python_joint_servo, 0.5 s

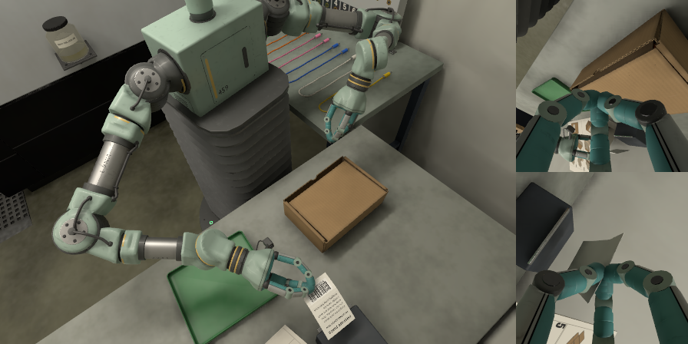R joints 51 64 -78 111 -27 -24 110, 596 -246 160, 87 45 -19, 17 8 98, 0, tips 0 -5 145, 5 6 144, -5 5 145. L joints 60 54 -58 132 -116 90 113, 372 123 175, 1 -54 -84, 39 78 -49, 0, tips 0 2 145, 5 -6 147, -5 -6 146. Torso joints 360. Base. Camera 719 -405 869, -49 34 -80, 68 72 -12
right.servo_j([0.891, 1.113, -1.353, 1.932, -0.474, -0.421, 1.921])
right.gripper.move(0.000)
right.move_thumb(0.000, -0.005, 0.145)
right.move_index(0.005, 0.006, 0.144)
right.move_middle(-0.005, 0.005, 0.145)
left.servo_j([1.052, 0.935, -1.012, 2.299, -2.022, 1.565, 1.970])
left.gripper.move(0.000)
left.move_thumb(0.000, 0.002, 0.145)
left.move_index(0.005, -0.006, 0.147)
left.move_middle(-0.005, -0.006, 0.146)
torso.move(0.360)
base.move(0.000, 0.000, 0.000)

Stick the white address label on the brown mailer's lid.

right.servo_j([0.889, 1.115, -1.351, 1.933, -0.480, -0.420, 1.925])
right.gripper.move(0.042)
right.move_thumb(0.000, 0.025, 0.122)
right.move_index(-0.026, -0.015, 0.110)
right.move_middle(0.028, -0.017, 0.109)
left.servo_j([1.051, 0.936, -1.011, 2.301, -2.023, 1.565, 1.971])
left.gripper.move(0.052)
left.move_thumb(0.000, -0.028, 0.120)
left.move_index(-0.034, 0.019, 0.104)
left.move_middle(0.031, 0.018, 0.107)
base.move(-0.001, 0.000, 0.000)
